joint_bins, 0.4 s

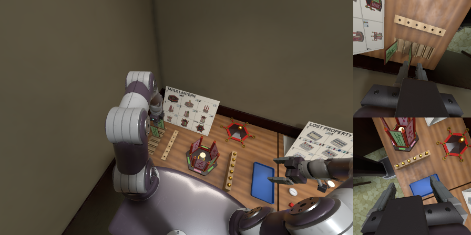R joints 39 9 61 79 30 47 -141, 358 -321 1132, 9 40 -91, 98 -21 0, 92. L joints 21 32 49 73 -11 25 -97, 428 347 1042, -1 8 -100, -100 -8 0, 23. Torso joints 947. Base. Camera 9 29 1813, 53 23 -81, 39 -92 0

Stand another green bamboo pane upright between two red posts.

128 128 128 128 128 128 128 250 140 153 121 110 128 125 104 63 128 128 128 128
